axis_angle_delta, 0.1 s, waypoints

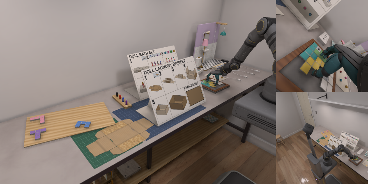R 519 -211 36, 12 0 -99, 99 -1 12, 55, tips 12 5 104, 17 73 105, 3 73 105. Base. Camera -157 1038 636, 68 -56 -46, -63 -78 1

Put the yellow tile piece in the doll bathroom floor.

position: 0.8 0.0 -0.2; rotation: 0.00 0.98 0.22 0.1; gripper: 5.5; thumb: 0.0 0.0 0.0; index: 0.0 0.0 0.0; middle: 0.0 0.0 0.0
base: 0.0 0.0 0.0
